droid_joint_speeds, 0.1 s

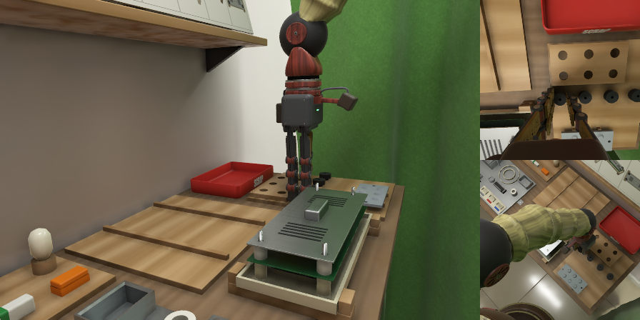R joints 37 25 37 86 0 33 1, 483 -344 853, -1 0 -100, -62 -78 0, 24. Torso joints 255. Camera 705 248 1056, -16 -96 -22, -98 18 -3

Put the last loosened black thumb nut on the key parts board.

[0.00, 0.02, 0.01, -0.01, 0.00, -0.01, 0.00, 0.84, 0.000]
